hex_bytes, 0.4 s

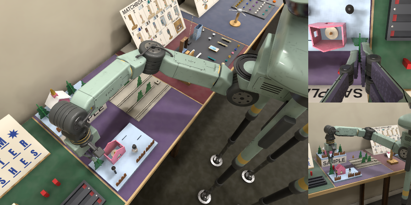R -211 691 269, 0 100 0, -62 0 -79, 2. Base. Camera 827, 0 82 58, 100 0 0

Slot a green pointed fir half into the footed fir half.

7FF7FE876800800800FFF800800800
